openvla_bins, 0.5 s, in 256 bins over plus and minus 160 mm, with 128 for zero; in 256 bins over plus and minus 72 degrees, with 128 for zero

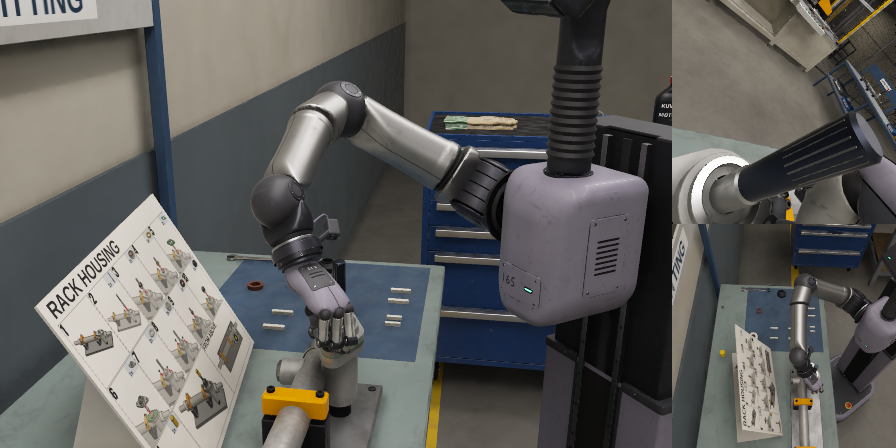R -6 160 901, 1 95 31, 59 25 -77, 4, tips 12 28 90, 15 51 91, 6 37 59, -8 35 51. Base. Camera 572, -1 -95 -31

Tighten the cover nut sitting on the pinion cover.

128 128 128 128 122 126 38 129 127 127 128 128 128 128 128 129 128 128 130 128 128 128
